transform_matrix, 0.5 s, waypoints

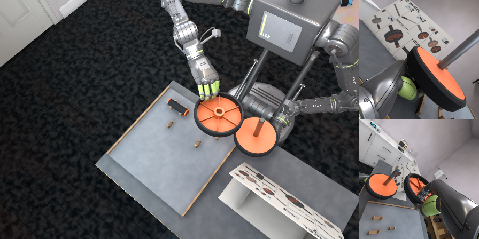R 519 -36 325, 24 27 -93, 34 87 34, 3, tips 13 37 124, 20 56 125, 8 53 126, -13 56 121, -27 62 109. L 474 155 67, 75 -63 -17, -65 -76 -3, 26, tips 15 -25 124, 21 -66 125, 4 -66 125, -13 -66 122, -28 -63 109. Base. Camera 941 250 1156, -30 -34 -89, -62 78 -8
right matrix: -0.908 0.344 0.238 0.519 0.402 0.874 0.272 -0.036 -0.115 0.343 -0.932 0.325; gripper: 0.003; thumb: 0.013 0.037 0.124; index: 0.020 0.056 0.125; middle: 0.008 0.053 0.126; ring: -0.013 0.056 0.121; little: -0.027 0.062 0.109
left matrix: 0.108 -0.648 0.754 0.474 -0.132 -0.761 -0.635 0.155 0.985 -0.031 -0.167 0.067; gripper: 0.026; thumb: 0.015 -0.025 0.124; index: 0.021 -0.066 0.125; middle: 0.004 -0.066 0.125; ring: -0.013 -0.066 0.122; little: -0.028 -0.063 0.109
base: 0.000 0.000 0.000

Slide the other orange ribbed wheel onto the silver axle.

right matrix: -0.939 0.266 0.219 0.482 0.323 0.901 0.289 0.009 -0.120 0.342 -0.932 0.328; gripper: 0.000; thumb: 0.012 0.067 0.109; index: 0.020 0.042 0.119; middle: 0.005 0.040 0.118; ring: -0.012 0.050 0.118
left matrix: 0.110 -0.647 0.754 0.474 -0.133 -0.762 -0.634 0.155 0.985 -0.030 -0.170 0.066; gripper: 0.011; thumb: 0.015 -0.058 0.112; index: 0.020 -0.046 0.118; middle: 0.004 -0.055 0.121; ring: -0.012 -0.061 0.120
